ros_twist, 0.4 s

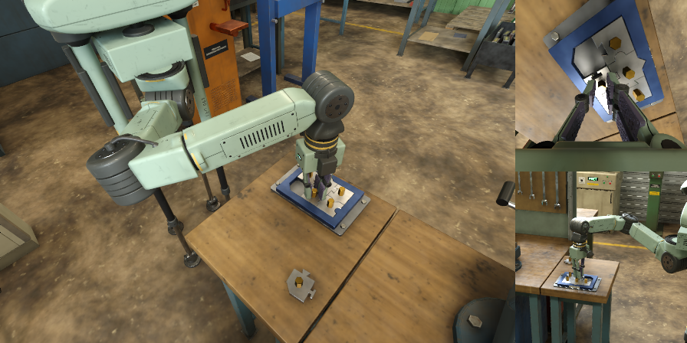R 668 137 41, 0 0 -100, 37 93 0, 18. Base. Camera 924 -182 523, -58 38 -72, 60 80 -7

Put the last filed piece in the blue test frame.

twist: {linear: {x: -0.002, y: 0.000, z: 0.010}, angular: {x: 0.00, y: 0.00, z: 0.00}}
gripper: {position: 0.025}
cmd_vel: {linear: {x: 0.000, y: 0.000}, angular: {z: 0.000}}
